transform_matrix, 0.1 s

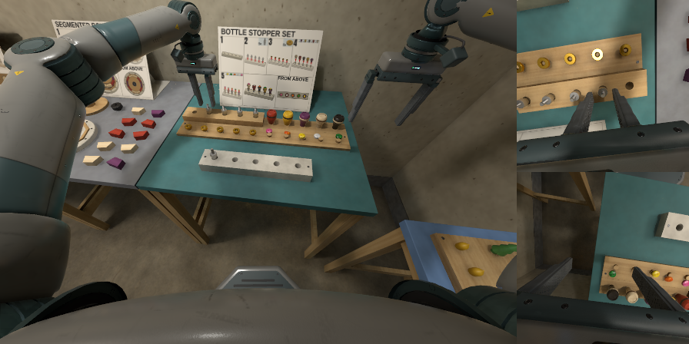R 566 -356 148, 0 1 -100, 13 99 1, 128. L 769 203 80, 0 0 -100, 13 99 0, 40. Base. Camera 130 -2 470, 59 0 -80, 0 -100 0
right matrix: -0.992 0.126 0.004 0.566 0.126 0.992 0.006 -0.356 -0.004 0.006 -1.000 0.148; gripper: 0.128
left matrix: -0.991 0.135 0.000 0.769 0.135 0.991 0.001 0.203 0.000 0.001 -1.000 0.080; gripper: 0.040
base: 0.000 0.000 0.000

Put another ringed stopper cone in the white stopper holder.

right matrix: -0.992 0.126 0.004 0.567 0.126 0.992 0.006 -0.357 -0.003 0.006 -1.000 0.148
left matrix: -0.991 0.135 0.000 0.768 0.135 0.991 0.000 0.202 0.000 0.000 -1.000 0.054
